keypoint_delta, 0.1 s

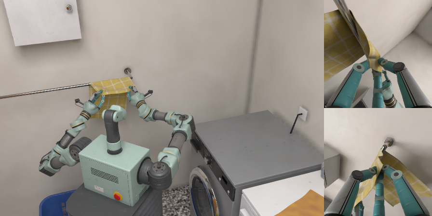R -216 935 1849, -45 -24 86, -14 97 20, 0, tips 0 -6 147, 9 2 150, 0 6 147. L -385 927 1780, 49 -47 73, -25 -88 -40, 0, tips 0 8 148, 4 -5 147, -6 -4 148. Camera 2064, -1 50 86, 100 2 0

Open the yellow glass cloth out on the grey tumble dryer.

R535466481524468506520553521t500527481i463482468m530476469 L522464502520486482540564500t500470480i468520470m534520468
